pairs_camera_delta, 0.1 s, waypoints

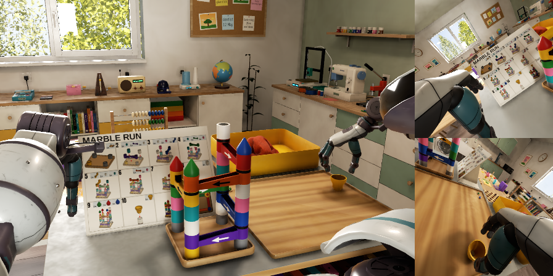R 489 109 1397, -1 96 29, -96 -9 25, 63, tips 21 16 153, 34 100 154, 9 100 154. L -330 130 931, -5 88 48, 24 48 -85, 119, tips 22 14 152, 30 -130 154, 6 -130 154. Camera 604, 1 -96 -29

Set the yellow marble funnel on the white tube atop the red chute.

R: position x=-1 y=+33 z=+10 rotation rx=+0.0 ry=-0.2 rz=-0.3 grip=+1 thumb thumb_x=+0 thumb_y=+0 thumb_z=+0 index index_x=+0 index_y=+0 index_z=+0 middle middle_x=+0 middle_y=+0 middle_z=+0 | L: position x=+0 y=+0 z=+0 rotation rx=-0.5 ry=-0.6 rz=-0.3
